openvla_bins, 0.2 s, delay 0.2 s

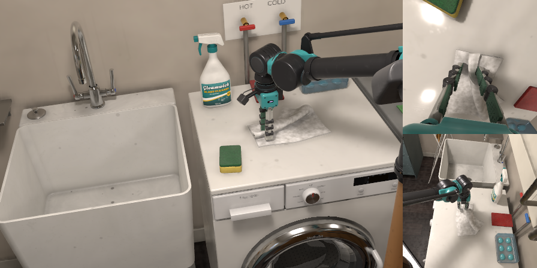R 204 -14 1646, 8 78 62, -20 -60 78, 36. Camera 1854, -9 -81 -59

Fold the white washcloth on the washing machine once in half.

131 137 113 128 128 128 78
